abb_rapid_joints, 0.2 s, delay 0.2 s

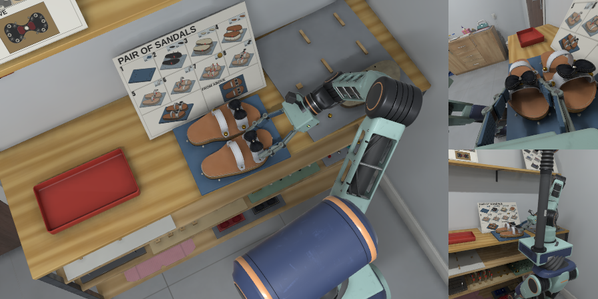R joints 57 44 26 112 34 68 -145, 406 -21 76, 3 87 -50, 100 -4 0, 74. Torso joints 304. Base. Camera -124 277 1428, 38 -13 -92, -44 -90 -5
MoveAbsJ [56.7,43.9,25.9,111.8,34.3,67.6,-144.9], vmax, fine, tool0;
g_MoveTo 74.1;
Set_torso [304.3];
Set_base [0.0,0.0,0.0];

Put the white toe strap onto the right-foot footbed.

MoveAbsJ [56.5,44.6,25.7,111.6,34.2,67.2,-145.0], vmax, fine, tool0;
g_MoveTo 66.8;
